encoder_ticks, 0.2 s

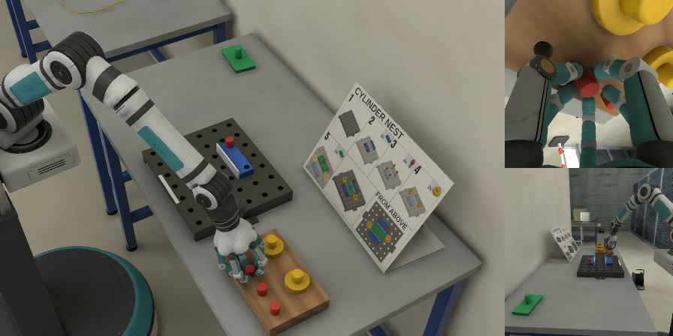R joints 63 42 87 0 29 36, 376 -620 63, 17 -33 -93, -18 -94 30, 35, tips 0 -25 147, 24 -8 146, 15 21 147, -15 20 146, -24 -7 146. Torso joints 673. Base. Camera -126 -1420 1372, 38 59 -71, 84 -54 0
2765,2528,3043,2049,2374,2457,35,0,-25,147,24,-8,146,15,21,147,-15,20,146,-24,-7,146,673,0,0,2048

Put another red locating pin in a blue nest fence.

2765,2529,3043,2049,2374,2457,28,0,-21,147,21,-7,146,13,17,147,-12,18,146,-20,-6,146,673,0,0,2048
